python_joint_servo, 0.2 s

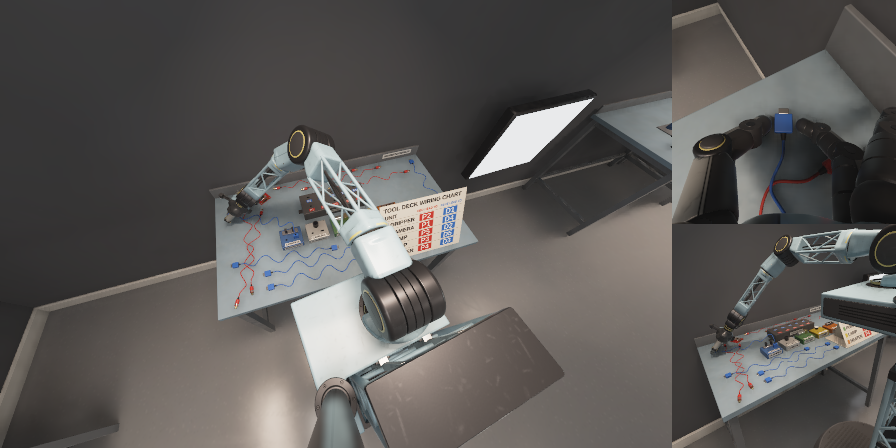R joints 1 83 37 76 41 -7 -7, 873 423 873, 42 50 -75, 77 -64 1, 32, tips 0 -29 176, 30 123 158, 0 27 178, -30 124 157. Torso joints 741. Camera 3 176 1878, 49 -21 -85, -40 -92 0
arm.servo_j([0.009, 1.445, 0.647, 1.332, 0.713, -0.118, -0.118])
arm.gripper.move(0.032)
arm.move_thumb(0.000, -0.029, 0.176)
arm.move_index(0.030, 0.123, 0.158)
arm.move_middle(0.000, 0.027, 0.178)
arm.move_ring(-0.030, 0.124, 0.157)
torso.move(0.741)

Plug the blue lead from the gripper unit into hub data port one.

arm.servo_j([0.008, 1.446, 0.647, 1.331, 0.712, -0.120, -0.119])
arm.gripper.move(0.023)
arm.move_thumb(0.000, -0.023, 0.176)
arm.move_index(0.030, 0.125, 0.157)
arm.move_middle(0.000, 0.023, 0.179)
arm.move_ring(-0.030, 0.125, 0.157)
